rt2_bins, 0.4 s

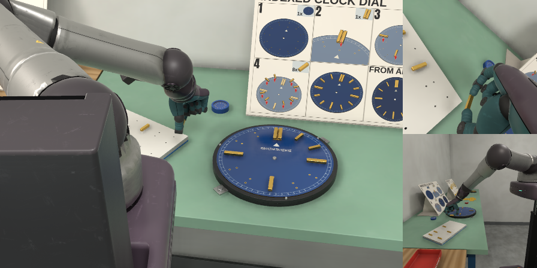R 562 -90 53, -1 0 -100, 98 -18 -1, 13, tips 18 27 107, 18 66 108, 7 44 63, -10 42 56, -22 41 51. Base. Camera -539 -171 812, 82 3 -58, 2 -100 -2

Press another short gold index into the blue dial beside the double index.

0 137 41 127 128 128 200 255 128 128 128 128 128 128 128 128 128 128 128 128 128 128 128 128 128 128
